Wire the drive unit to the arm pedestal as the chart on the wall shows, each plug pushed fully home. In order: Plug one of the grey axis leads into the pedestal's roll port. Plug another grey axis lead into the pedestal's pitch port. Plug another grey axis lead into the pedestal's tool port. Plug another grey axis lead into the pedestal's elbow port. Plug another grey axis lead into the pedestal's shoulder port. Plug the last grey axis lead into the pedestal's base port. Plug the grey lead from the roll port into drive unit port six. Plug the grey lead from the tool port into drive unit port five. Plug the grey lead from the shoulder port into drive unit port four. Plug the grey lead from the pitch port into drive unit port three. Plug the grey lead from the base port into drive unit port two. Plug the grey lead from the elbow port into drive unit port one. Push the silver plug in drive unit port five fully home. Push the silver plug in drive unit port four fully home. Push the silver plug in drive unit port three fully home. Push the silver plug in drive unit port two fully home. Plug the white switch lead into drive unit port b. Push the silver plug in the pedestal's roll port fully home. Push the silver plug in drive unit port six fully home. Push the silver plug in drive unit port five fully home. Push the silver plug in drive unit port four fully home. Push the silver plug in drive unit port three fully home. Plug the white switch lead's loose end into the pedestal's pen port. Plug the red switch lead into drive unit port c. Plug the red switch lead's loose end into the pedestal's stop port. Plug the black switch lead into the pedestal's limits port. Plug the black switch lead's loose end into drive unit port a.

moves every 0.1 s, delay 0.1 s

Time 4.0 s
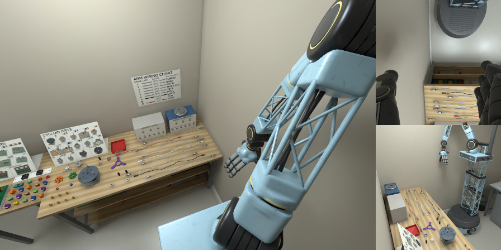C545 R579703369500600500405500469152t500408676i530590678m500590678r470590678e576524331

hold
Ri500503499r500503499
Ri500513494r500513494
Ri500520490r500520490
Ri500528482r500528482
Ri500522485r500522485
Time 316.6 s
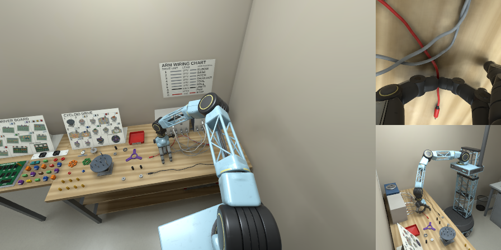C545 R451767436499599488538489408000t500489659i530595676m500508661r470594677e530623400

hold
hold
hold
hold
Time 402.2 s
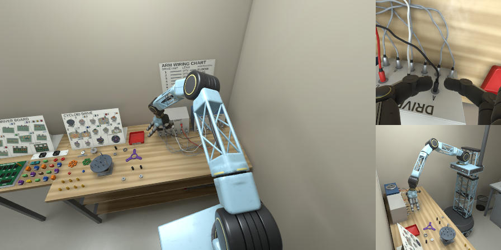C546 R454731465505598518404510474019t500478658i530624658m500520660r470625657e513590391

R524460477505502503500
R534464481505502503500
R543471486505502503500
R548475490505502503500
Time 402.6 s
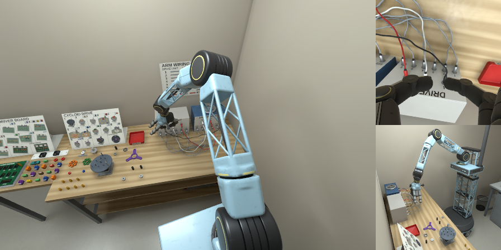C545 R464715457501597526403507477019t500478658i530624658m500520660r470625657e519567382

R550478492505502503500e526466479
R551480493505502503500e525469479
R552482494505502503500e522471479
R552482494505502503500e517473478
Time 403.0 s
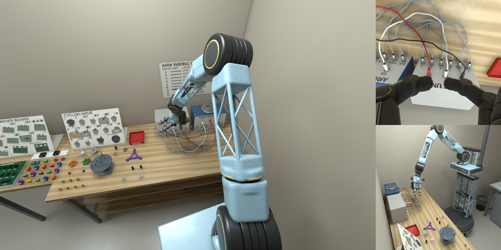C545 R487705453497594534402504480019t500478658i530624658m500520660r470625657e531549370

R551483494505501502500e514475477
R551483495506501502500e509477477
R548484496505502503500e504479479
R543486496505502503500e497482482
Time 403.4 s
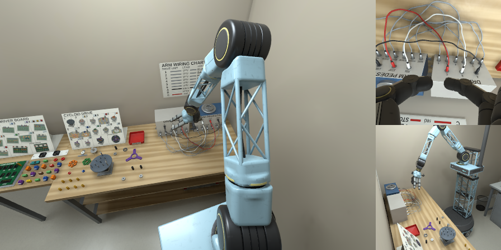C545 R507698452494591542402501482018t500478658i530624658m500520660r470625657e535539361

R535489496504502502500e491487485
R527492497503501501500
R517494499
R508497500501500500500
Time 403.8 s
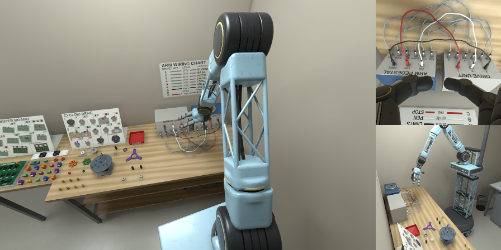C545 R518694451492589546401500483018t500478658i530624658m500520660r470625657e532535357

R503499500
hold
hold
hold
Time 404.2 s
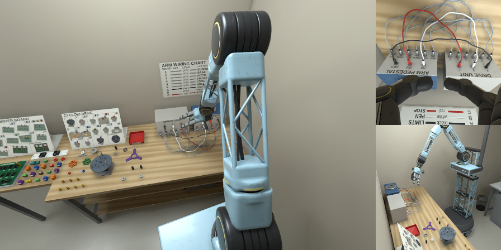C545 R520694450492588546401500484018t500478658i530624658m500520660r470625657e530534356

hold
hold
hold
hold
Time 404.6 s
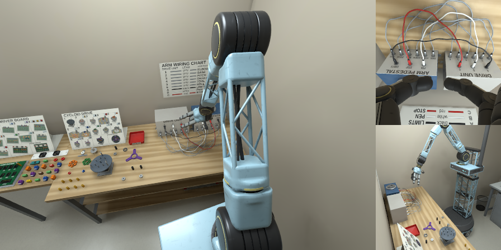C545 R520694450492588546401500484018t500478658i530624658m500520660r470625657e530534356

hold
hold
hold
hold
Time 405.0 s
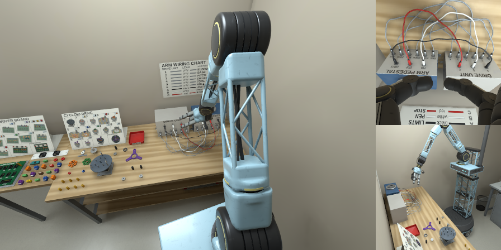C545 R520694450492588546401500484018t500478658i530624658m500520660r470625657e530534356

hold
hold
hold
hold
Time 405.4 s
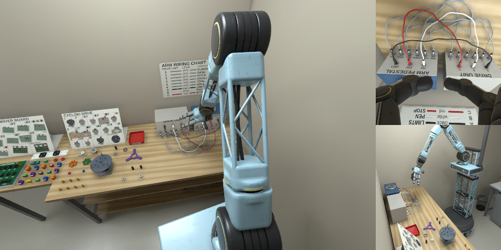C545 R520694450492588546401500484018t500478658i530624658m500520660r470625657e530534356

done
